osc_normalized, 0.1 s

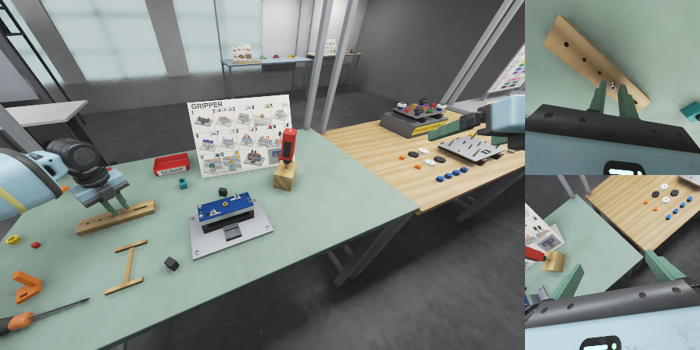R 517 -423 315, 71 -10 -70, -15 -99 0, 110. L 551 458 43, 0 0 -100, 82 -57 0, 22. Base. Head 0 40. Camera 191 0 488, 76 0 -64, 0 -100 0

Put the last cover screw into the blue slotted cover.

[0.000, 0.000, 0.000, 0.000, 0.000, 0.000, -1.00, 0.000, 0.000, 0.000, 0.000, 0.000, 0.000, 1.00, 0.000, 0.000, 0.000, 0.000, 0.000]
